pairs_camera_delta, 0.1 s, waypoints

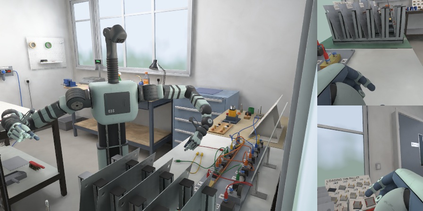R -463 118 811, 88 45 -13, -3 -22 -97, 17, tips 12 19 105, 13 60 105, 5 37 62, -8 34 55. L 153 238 1240, -67 70 22, 6 -25 97, 17, tips 12 -19 104, 13 -60 105, 5 -36 62, -8 -34 55. Base. Camera 632, -1 -97 -25

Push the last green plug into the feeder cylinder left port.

R: rotation rx=-0.1 ry=-0.2 rz=+0.7 grip=-1 thumb thumb_x=+0 thumb_y=+0 thumb_z=+0 index index_x=-1 index_y=+0 index_z=+0 middle middle_x=+0 middle_y=+0 middle_z=+0 ring ring_x=+0 ring_y=+0 ring_z=+0 | L: position x=+10 y=+39 z=+10 rotation rx=+0.0 ry=+0.0 rz=-0.4 grip=-1 thumb thumb_x=+1 thumb_y=+1 thumb_z=+0 index index_x=+0 index_y=-1 index_z=+1 middle middle_x=+0 middle_y=+0 middle_z=-1 ring ring_x=+0 ring_y=+0 ring_z=+0 | base forward=+0 left=+0 turn_left=+0.0
